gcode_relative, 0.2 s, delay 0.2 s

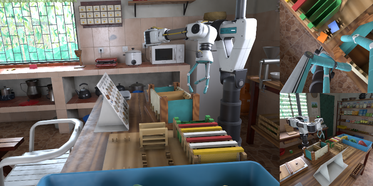R 322 111 218, 21 17 -96, 0 -99 -17, 83, tips 0 53 154, 40 23 199, -38 22 199. Base. Camera 986 940 496, -36 -90 -26, -92 38 -4

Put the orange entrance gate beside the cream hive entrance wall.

G91 G1 X-0.1 Y2.4 Z-41.3 A0.0 B0.0 C0.0 S83.3
